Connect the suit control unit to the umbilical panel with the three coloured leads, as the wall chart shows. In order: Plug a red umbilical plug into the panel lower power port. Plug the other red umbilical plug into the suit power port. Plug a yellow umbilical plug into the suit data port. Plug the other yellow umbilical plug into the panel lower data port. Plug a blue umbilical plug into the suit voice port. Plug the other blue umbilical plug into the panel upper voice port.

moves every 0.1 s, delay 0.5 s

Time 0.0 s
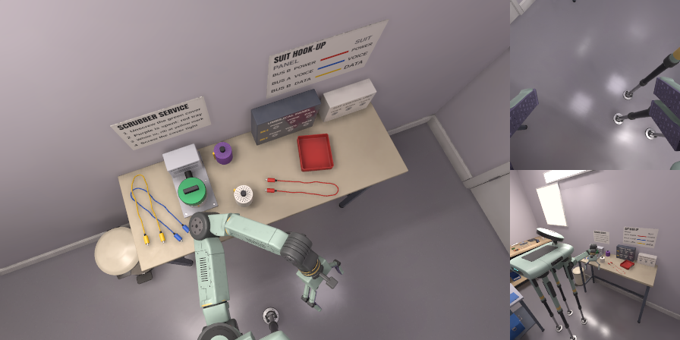C572 R555766238549575455433498426120e456774290

hold
B500499500
B499497500
B497493500
B495489500
B494486500
B493483500
B492479500
B490476500
B489473500
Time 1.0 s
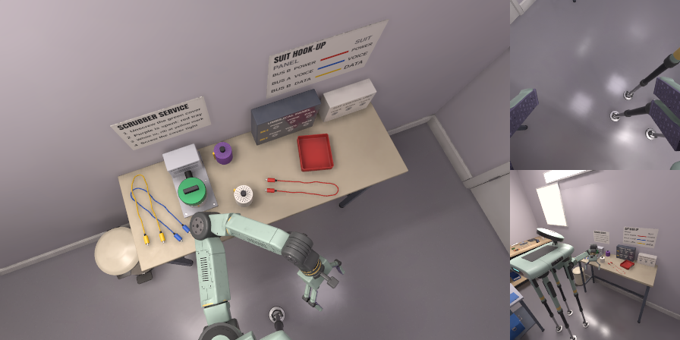C572 R556766238549575455433498425120e458774290

B488471500
B487468500
B485465500
B485463500
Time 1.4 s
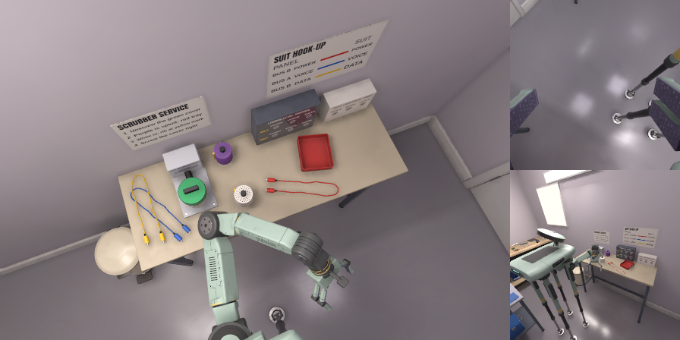C572 R564766239549575455433498425120e465774291

B484461500
B483459500
B482458500
B482457499
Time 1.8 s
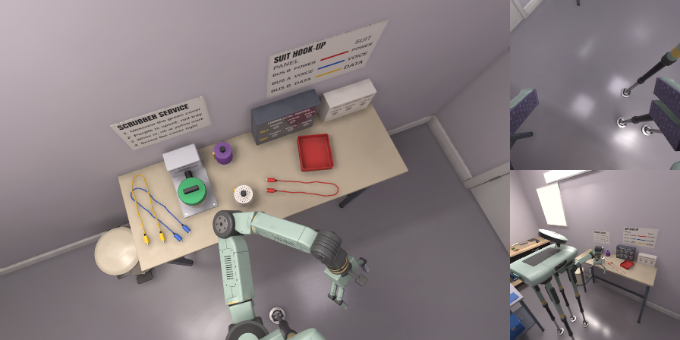C572 R577766240549575455433498426120e479774291

B482456499
B482455500
B481454500
B481454500
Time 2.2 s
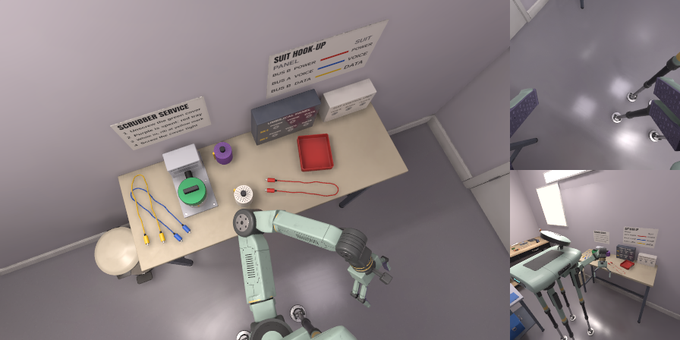C572 R595766241549575455433498425120e497774292

B481454500
B482455500
B482455500
B482457500
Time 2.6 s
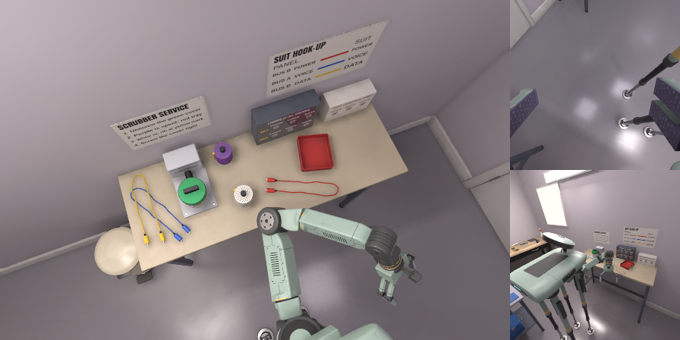C572 R615766242549575455433498426120e517774294

B482457500
B483459500
B483459500
B484462500
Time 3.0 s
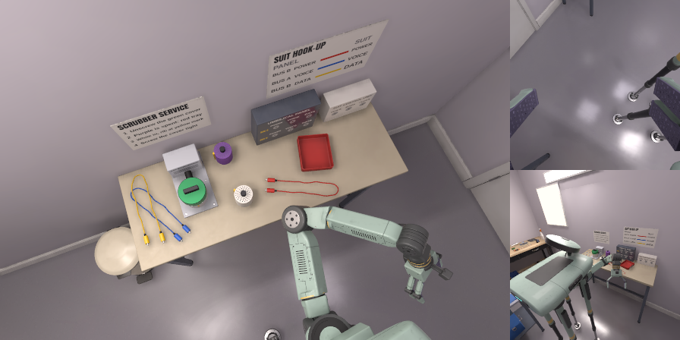C572 R637766243549575455433498426120e539774295

B485464500
B486466500
B488469500
B489472500
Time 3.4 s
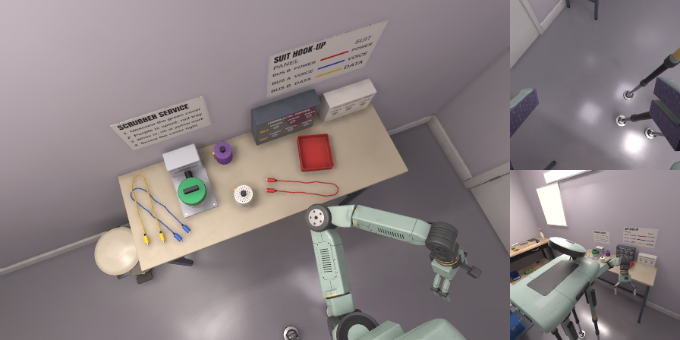C572 R657766244549575455433498426120e558774296

B490475500
B490478500
B492481499
B493484500
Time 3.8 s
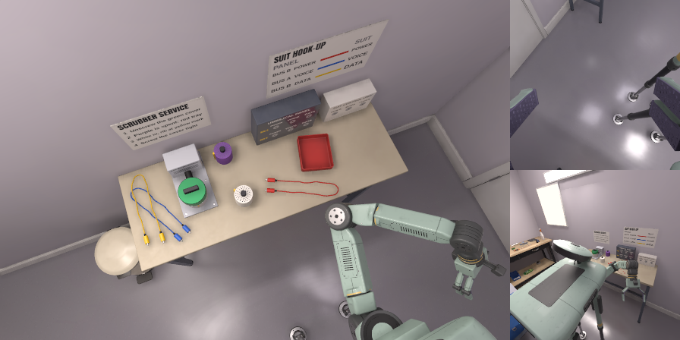C572 R673766245549575455433498426120e575774297

B495487500
B497491500
B498495500
hold
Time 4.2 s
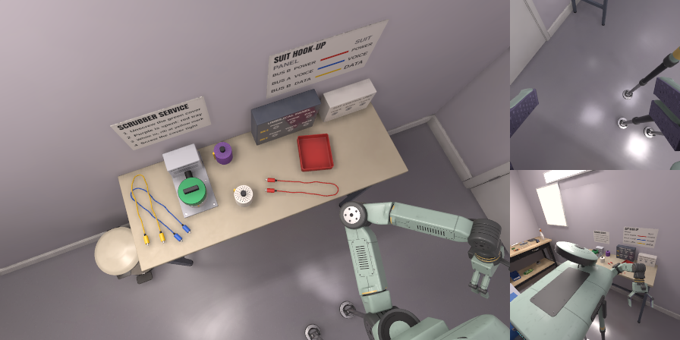C572 R685766246548575455433498426120e587774298

hold
hold
hold
hold
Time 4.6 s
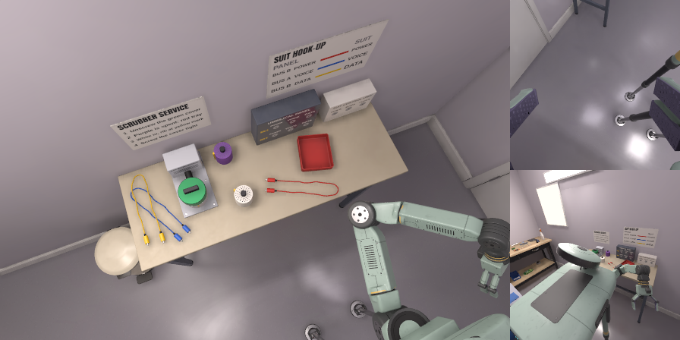C572 R692766246548575455433498426120e593774298

R495499503500497500500
R489498506500492500492
R480495511500486500500
R473493516499481500483
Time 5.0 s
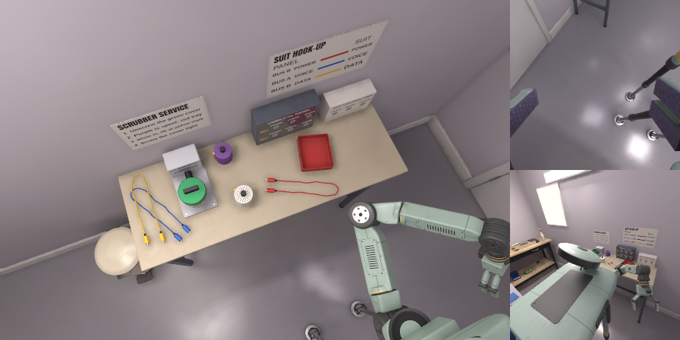C572 R692766246549575455433498426120e594774298

R465491521499475500500
R460491524499471500486
R458490525499470500500
R458490524499471501486e449494468
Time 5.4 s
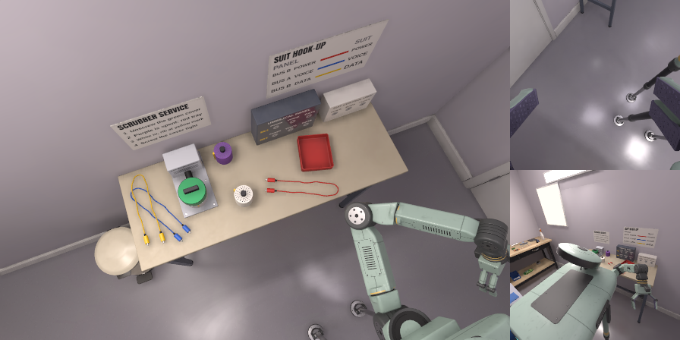C572 R689765248552575459439498421118e590774297

R458490524499471501500e455493466
R458491524499471500486
R458491525499471500500
R457490525500470501487
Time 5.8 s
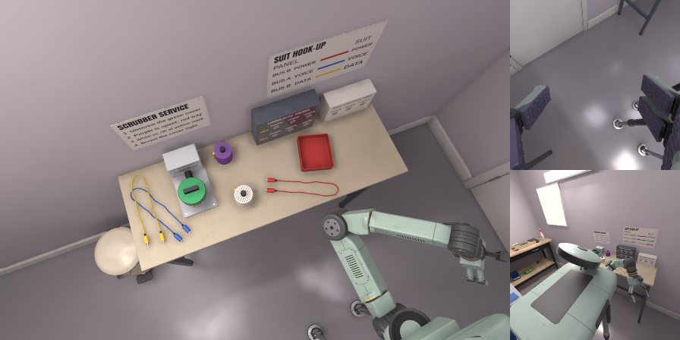C572 R673761257564574480474497404097e568772290

R458490524500470500500
R458490525499470500487e474489461
R457490525499471500500e479489463
R457490525500471500486e481489463
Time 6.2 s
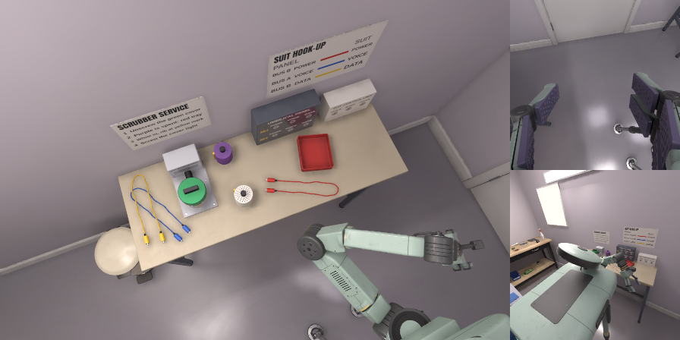C572 R655757268567574508517495402079e547769275

R455490524500470500500e484487463
R456491524500470500489
R456495525500470500500
R454500526500469500496
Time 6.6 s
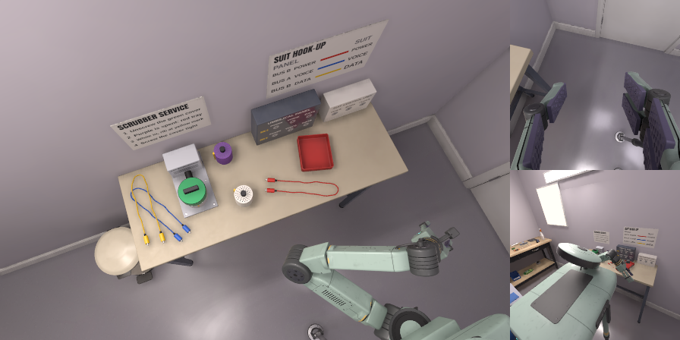C572 R637753279558574535557494418063e533765258

R453507526500470499500
R452513526501470499500e494498475
R451519527501469499500
R450523528501469500500
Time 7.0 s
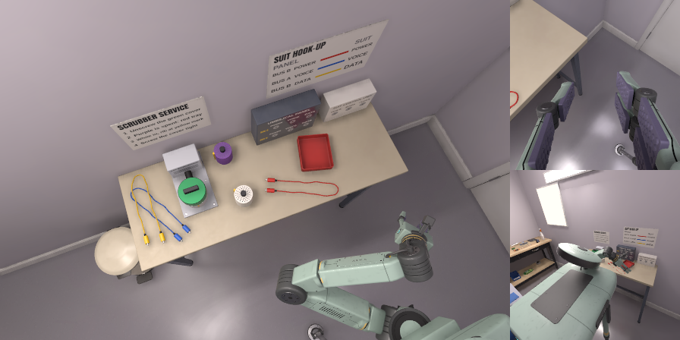C572 R619749290538574556587493451047e526760242

R450525527501470500500
R450525527501470500500
R449526527501470500500
R451525527501471500500e502495506
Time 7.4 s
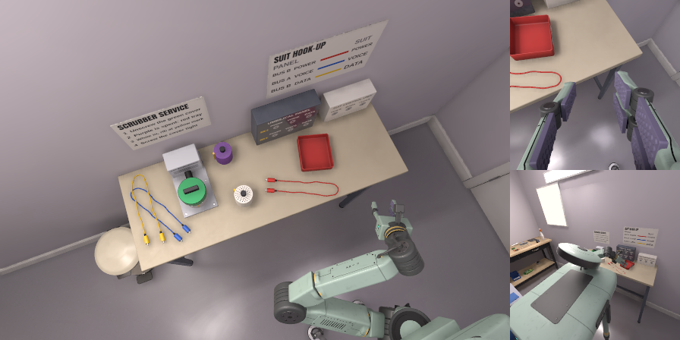C572 R598753301511573567599491493045e523757230

R451525527502470500500
R451525527502470500500
R451524526501470500500
R451525527501470500500
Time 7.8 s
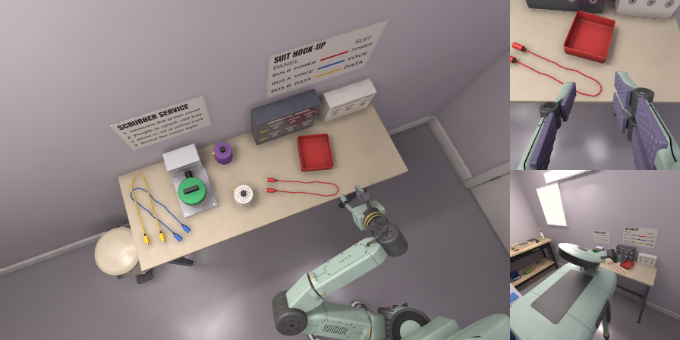C572 R577763313482573566592490537045e522755223

R452526527502470501500
R453526526502471501500
R457527523501474501500e511501532
R463528519501477501500e511498527
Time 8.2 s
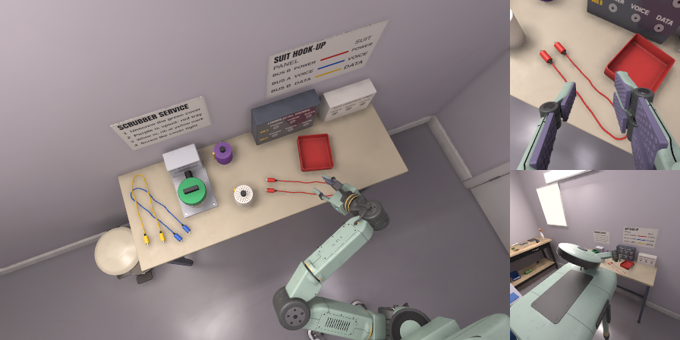C572 R556774325456572553568488573045e523752227

R471527513501483501500e508503521
R481524508500489501500e505508516
R488519504500494500500
R494513503500497500500
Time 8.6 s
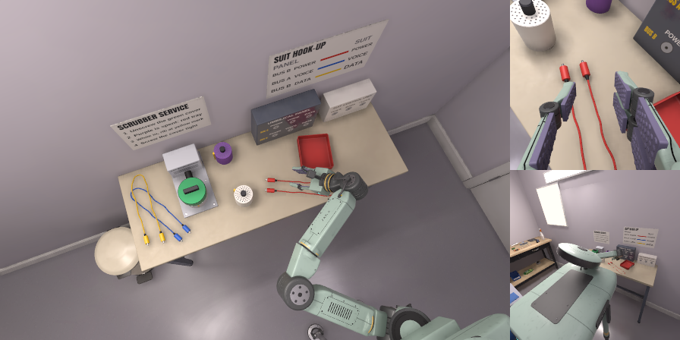C572 R535784336437571531530487594045e527752239

R498507501
hold
hold
hold
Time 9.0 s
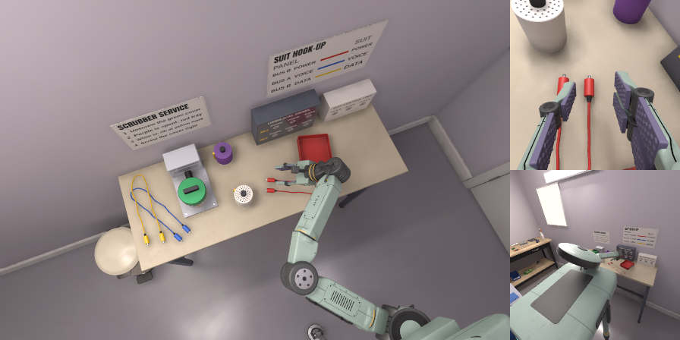C572 R523795341431571515507487599045e530753248

R498504499500500500488
R495509499
R493516499500501500500
R492521498
R494522498500501500500
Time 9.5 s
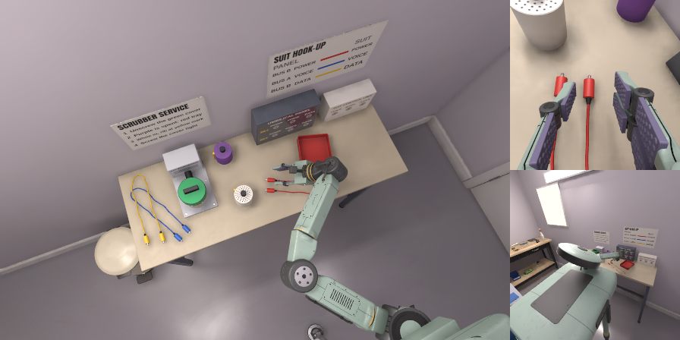C572 R522797341431571514506486599045e530755249

R497519499
R499513500
R500508500
R500506500
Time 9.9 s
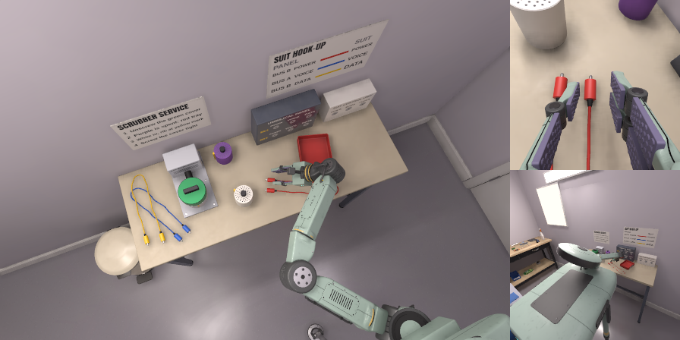C572 R520801341431571514506486599033e529757248

hold
R500506500499501499467
hold
R500506500499500500500
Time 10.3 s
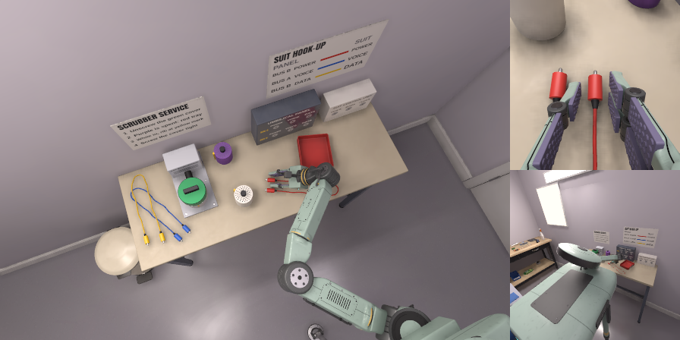C572 R519808341431570515507486599032e528760247

hold
hold
hold
hold
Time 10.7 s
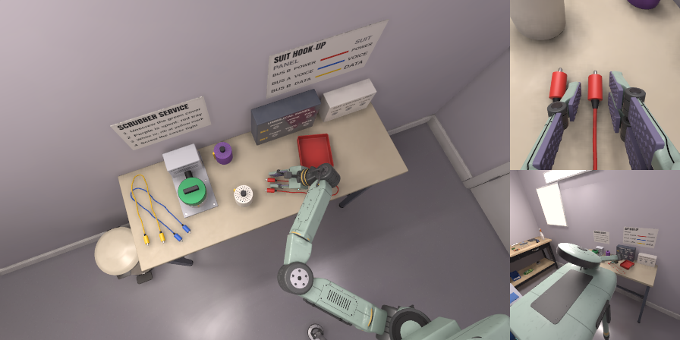C572 R519808340430570516508485599032e528761247

hold
hold
hold
R499502497497502499500
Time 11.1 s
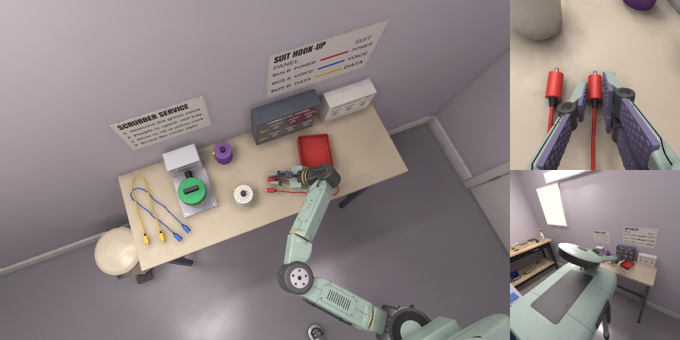C572 R519808341430569517508484598017e528761247

R499496498497505499500
R498488501498510500500
R498480505498515501500
R498478509497521502500
R497480512497525503500
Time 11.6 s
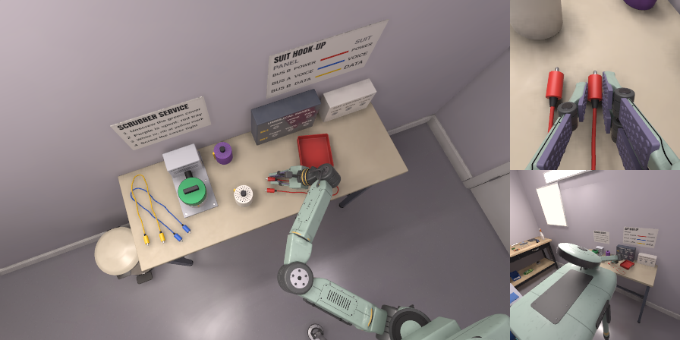C572 R519808341430569517508484598017e528761247

R497484516496528504500
R498485519496530505500
R504486524497531504500
R511486528497531502500
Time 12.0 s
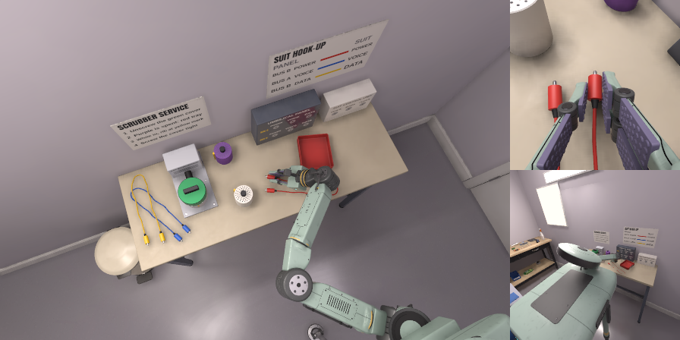C572 R518802342433570526526488596016e527758243

R517490532497529501500
R518495533498526500500
R513501531498521499500
R507506526499516499500
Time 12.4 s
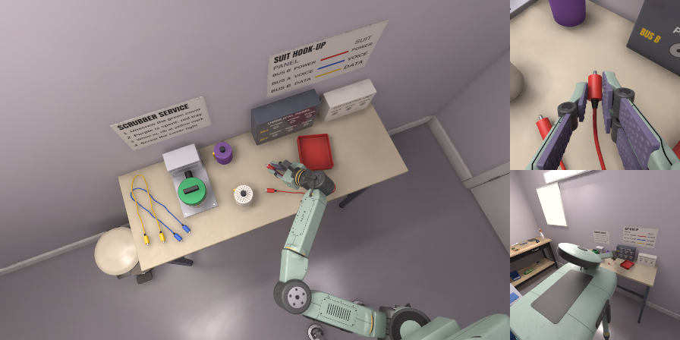C572 R518796349445568548563497578016e524755235

R502509518500510499500
R499508511500506500500
R499505505
hold
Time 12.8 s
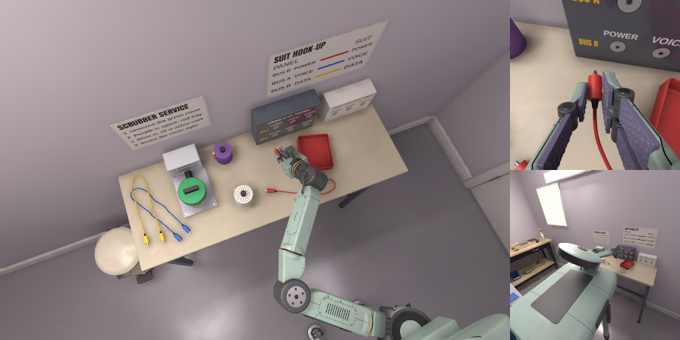C572 R525792363467570563588500547016e524756236

hold
hold
R499502504
R498504509501500500500
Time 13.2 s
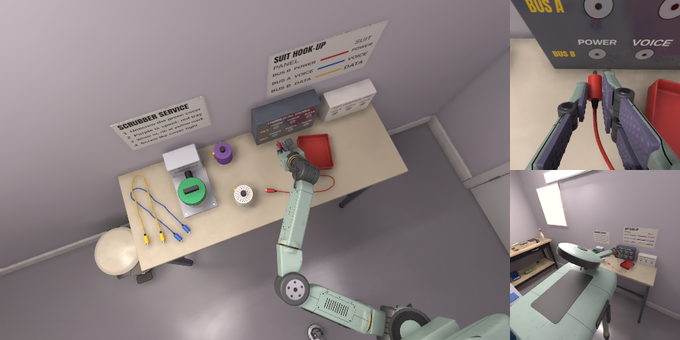C572 R525795370476571566594500534016e525760240

R497505511
R497504511
R498502509501500500500
R498501507
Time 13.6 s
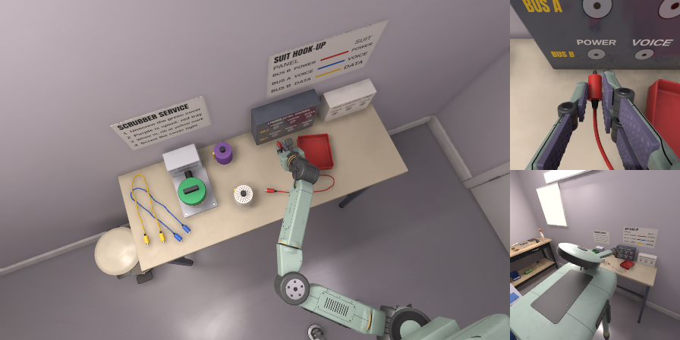C572 R525795370476571566594500534016e525761241

R497500506
R497500507
R498500507
R497500508
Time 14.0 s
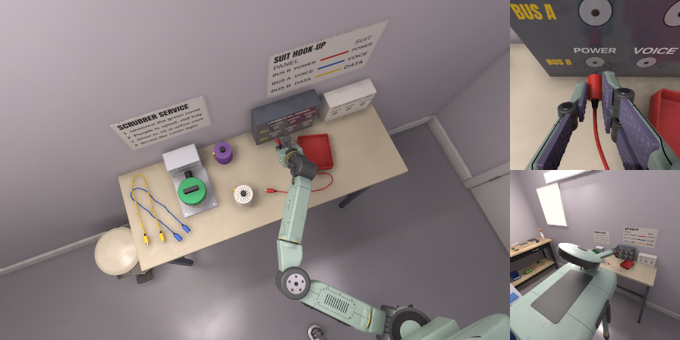C572 R524797375476571567594500534016e526762244

R496500509
R496500510
hold
hold
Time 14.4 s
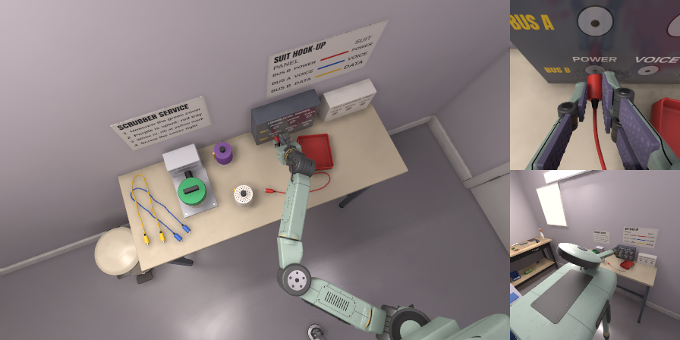C572 R523797377476570567594500534016e527763247

R499499502
R500499500
R500499499
R501499498
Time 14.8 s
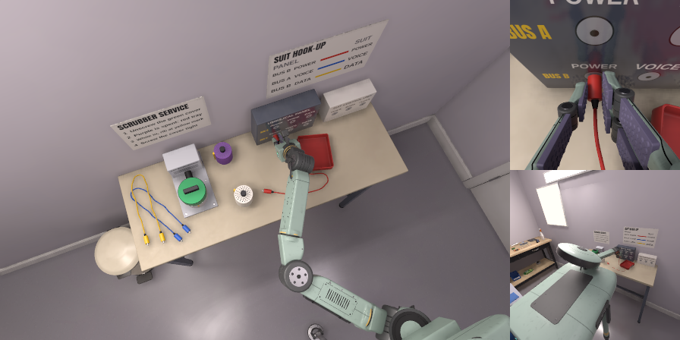C572 R522797380476571566594500534017e529763249

hold
hold
R501499498500500500517
hold
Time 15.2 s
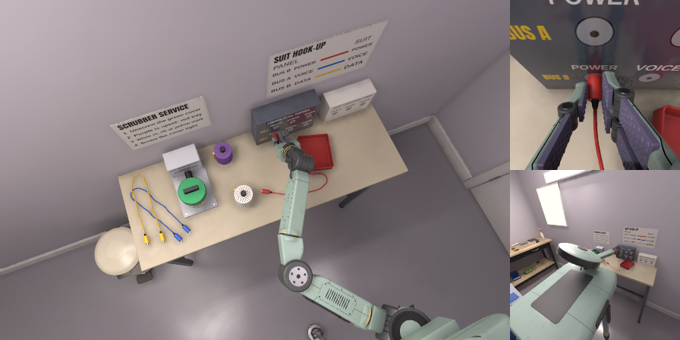C572 R522798380476571567594500534016e528763249

hold
hold
hold
hold
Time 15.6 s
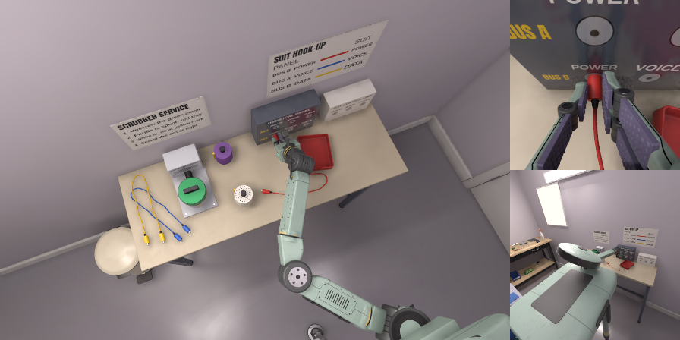C572 R522798380476570567594500534016e528763249

hold
hold
R501496498500499500500
R501491494500497500500
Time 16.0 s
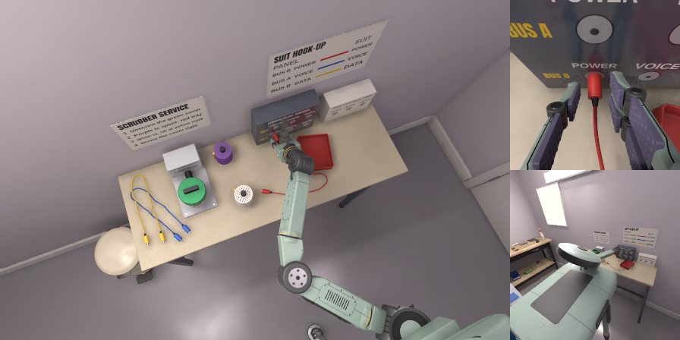C572 R523797379476570567594500534034e528763248

R502486488500493500500
R502484481500488499505
R500484471500482498500
R497487462500477497508
R495493454501473496500
R494498449502470496500
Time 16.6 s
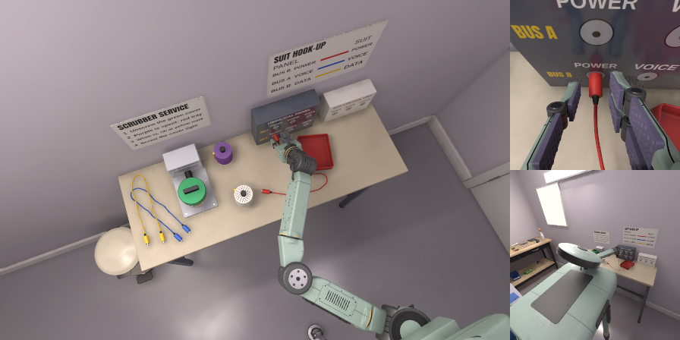C572 R523795377474570566593500537034e528762248

R495500444503468496500
R496500442503468497500
R495505446503471498500
R494510453503474499500e500492488
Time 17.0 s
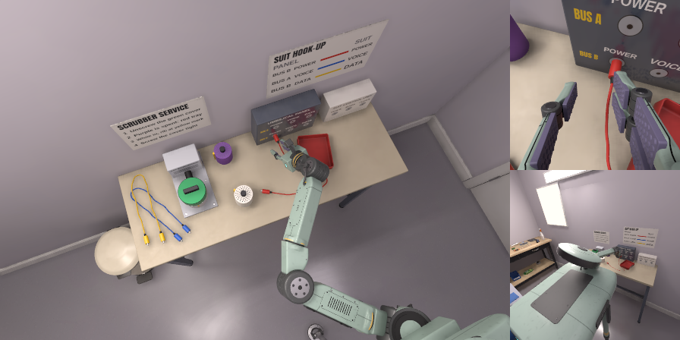C572 R522789364458571557579497562043e527755242

R493515466502479499500
R493516478500485499500
R494515490499491500500
R495513497499495500500
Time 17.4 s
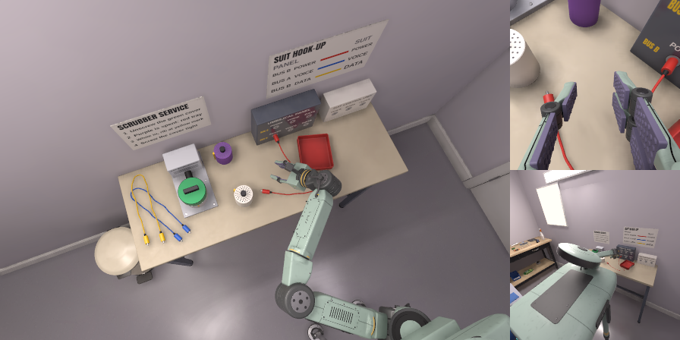C572 R520788340440571538544489589043e525749233

R497507500
hold
R500500500
hold
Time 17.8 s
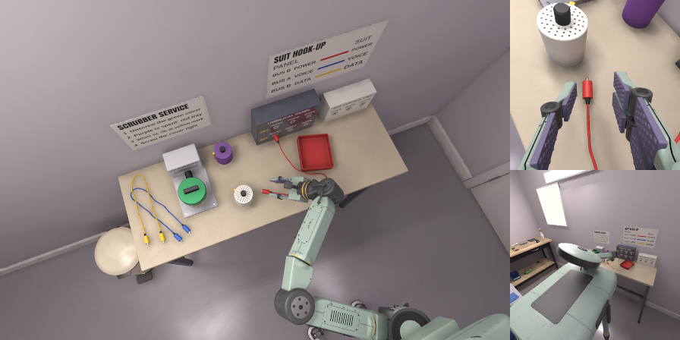C572 R517794328433570524519486597043e525748229

R500501500500500500490
R498505500
R496509501
R494514501
R494518502
R495519501
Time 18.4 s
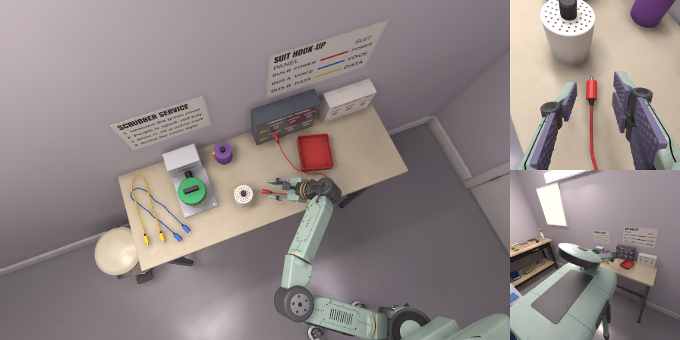C572 R516797327432570521516486598043e525750230

R498518501
R499512500
R500508500
hold
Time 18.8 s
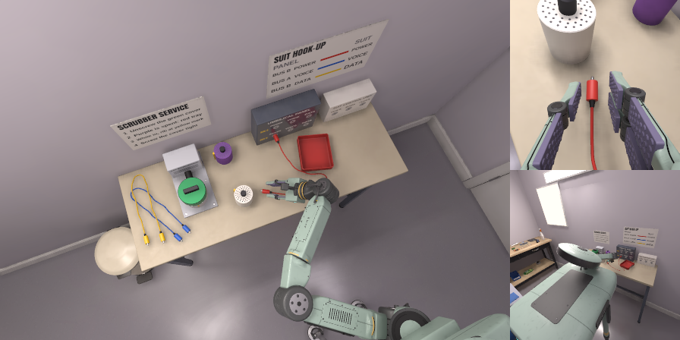C572 R515800328432570521516486598033e524751230

hold
hold
R500500500500500500468
hold
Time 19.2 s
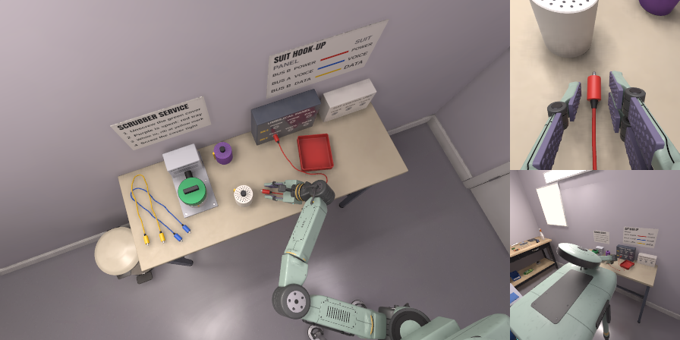C572 R513807328432570521516486598032e523755231

hold
hold
hold
hold
hold
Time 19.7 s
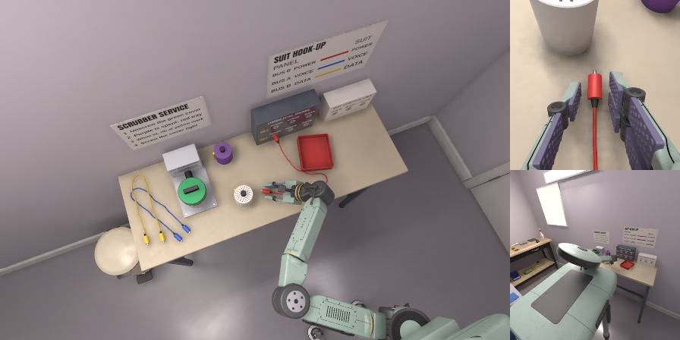C572 R513808328432570521516486598032e523755231

hold
hold
hold
R500496500
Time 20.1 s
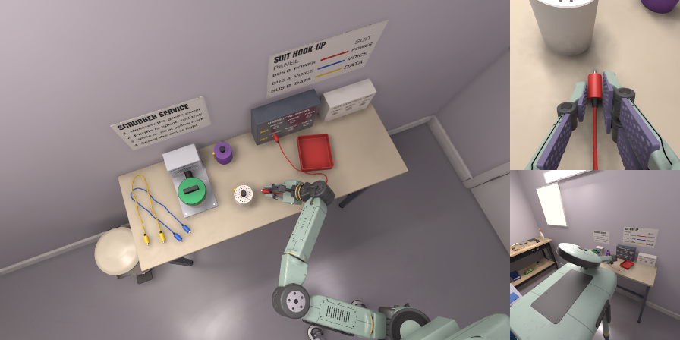C572 R513808328432570521516486598017e523755231

R501490500500501500500
R506482503500503500500
R513477506499505499500
R524472512499508498500
R534469518498511498500
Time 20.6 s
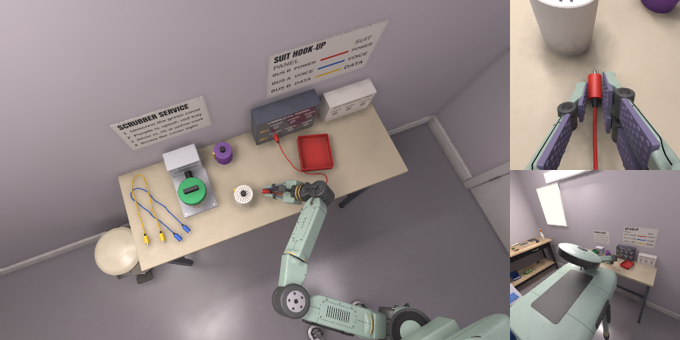C572 R513808328432570521516486598017e523755231

R544470523497514498500
R549472525497515497500
R553472527497516497500
R555472527497516498500
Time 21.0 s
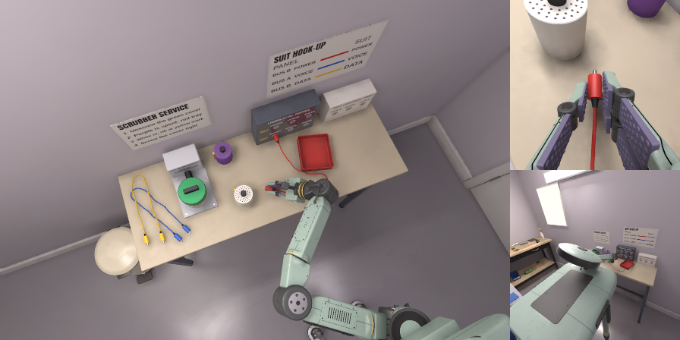C572 R517800330434571524521487597017e524752231

R555472527497516498500
R554472527496516498500
R553472527496516498500e518500533
R553473526496516498500e519504534
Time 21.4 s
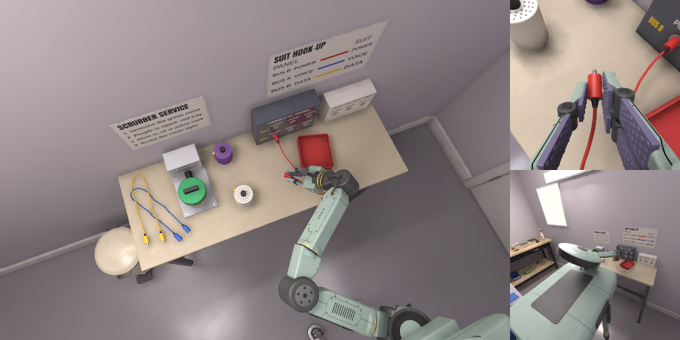C572 R536787339443575534540489591017e528746237

R553474526496516498500e524498533
R554472527496516499500e530491532
R553472526497516499500
R554472527497516499500
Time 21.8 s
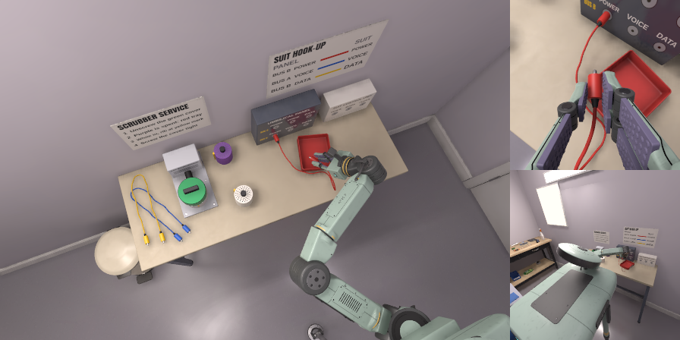C572 R560775350454578542560493579017e536741250

R552474526497515500500
R551477527497515500500
R545490527499513501500
R537505528502510502500
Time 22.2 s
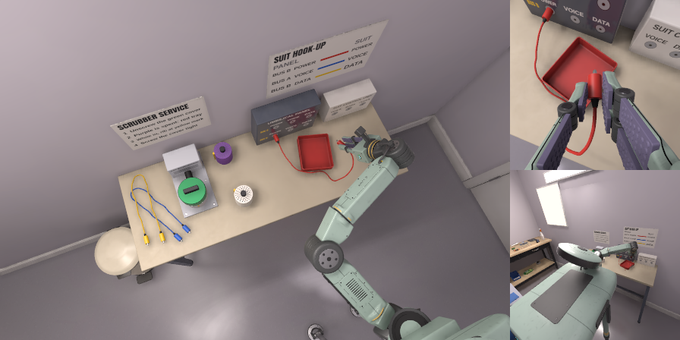C572 R583763361466582546577496563017e547740264

R529523530505507503500
R520539530508504503500
R515551531509502503500
R511554530509501503500
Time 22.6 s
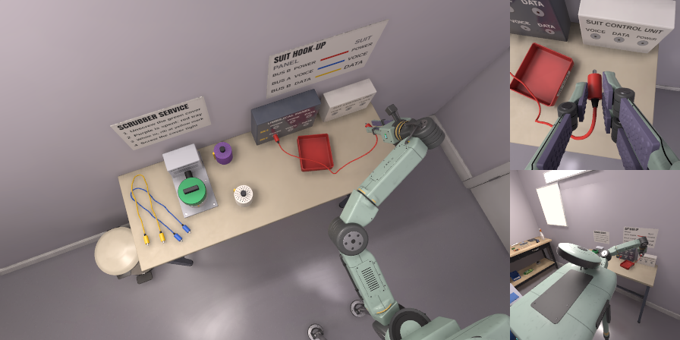C572 R605753372477585548589499545017e565735276

R509553530509501503500
R505547529508501503500
R500538526505502502500
R497530522503502501500
